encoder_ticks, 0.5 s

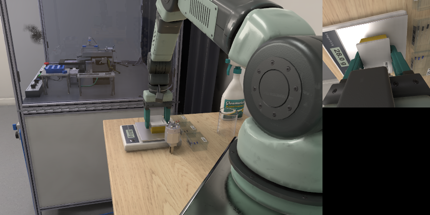R joints 36 65 -9 75 12 41 -4, 440 -415 59, 0 0 -100, -71 -70 0, 61. Camera 4 327 465, 46 -81 -37, -86 -50 4
2459,2785,1947,2902,2190,2515,2002,61

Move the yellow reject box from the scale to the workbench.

2459,2785,1947,2902,2190,2516,2002,58
